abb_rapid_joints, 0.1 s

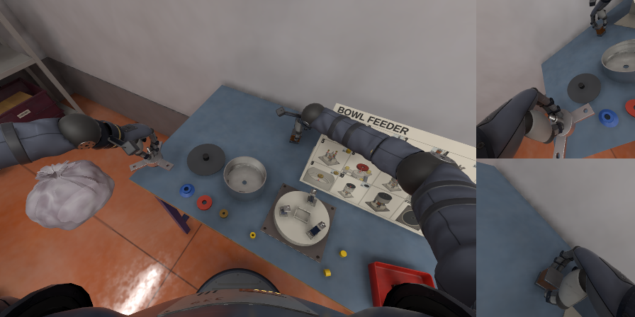R joints 59 30 -76 63 34 -54 62, 693 -247 52, 0 0 -100, 96 -27 0, 42, tips 15 18 124, 23 75 125, 6 75 125, -10 40 66, -21 39 59. L joints 93 70 -114 118 57 -39 40, 496 270 177, 0 0 -100, -92 39 0, 6, tips 15 -34 124, 23 -55 125, 7 -56 125, -10 -43 56, -22 -42 51. Torso joints 799. Base. Head 0 55. Camera 123 0 680, 57 0 -82, 0 -100 0
T_ROB_R: MoveAbsJ [58.9,30.4,-76.0,62.6,34.0,-53.7,62.1], vmax, fine, tool0;
T_ROB_R: g_MoveTo 42.0;
T_ROB_R: Set_thumb [15.1,17.8,124.1];
T_ROB_R: Set_index [23.4,75.0,125.3];
T_ROB_R: Set_middle [6.1,74.7,125.2];
T_ROB_R: Set_ring [-9.7,40.3,65.8];
T_ROB_R: Set_little [-21.5,39.4,59.4];
T_ROB_L: MoveAbsJ [92.7,70.5,-113.7,117.7,56.6,-39.4,39.8], vmax, fine, tool0;
T_ROB_L: g_MoveTo 6.5;
T_ROB_L: Set_thumb [15.1,-34.1,123.9];
T_ROB_L: Set_index [23.4,-54.8,125.4];
T_ROB_L: Set_middle [6.8,-56.4,125.4];
T_ROB_L: Set_ring [-10.2,-43.2,55.9];
T_ROB_L: Set_little [-21.9,-41.8,51.1];
Set_torso [799.0];
Set_base [0.0,0.0,0.0];
Set_head [-0.1,54.9];

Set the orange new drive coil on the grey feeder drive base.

T_ROB_R: MoveAbsJ [58.9,30.4,-76.0,62.8,34.0,-53.8,62.2], vmax, fine, tool0;
T_ROB_R: g_MoveTo 34.5;
T_ROB_R: Set_thumb [15.1,22.2,124.0];
T_ROB_R: Set_index [23.4,70.1,125.3];
T_ROB_R: Set_middle [6.1,70.3,125.2];
T_ROB_R: Set_ring [-9.7,40.3,65.9];
T_ROB_R: Set_little [-21.3,39.4,59.5];
T_ROB_L: MoveAbsJ [92.8,70.5,-113.7,117.8,56.6,-39.6,39.8], vmax, fine, tool0;
T_ROB_L: g_MoveTo 0.0;
T_ROB_L: Set_thumb [17.9,-53.1,117.0];
T_ROB_L: Set_index [20.6,-42.4,120.1];
T_ROB_L: Set_middle [6.3,-48.0,121.3];
T_ROB_L: Set_ring [-10.2,-43.0,55.7];
T_ROB_L: Set_little [-21.4,-41.5,51.1];
Set_base [0.1,0.0,0.0];
